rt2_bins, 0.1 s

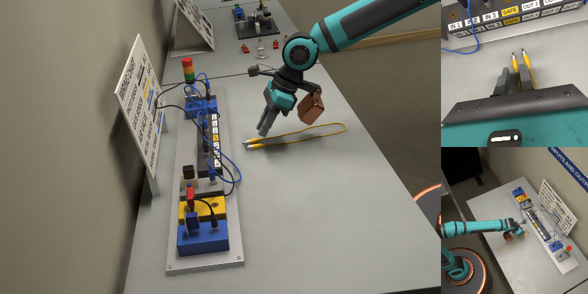R 603 -267 57, 48 -14 -87, -28 -96 0, 21. Camera 1005 703 627, -24 -83 -50, -93 35 -14

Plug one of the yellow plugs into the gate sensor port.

0 128 128 128 128 128 128 205
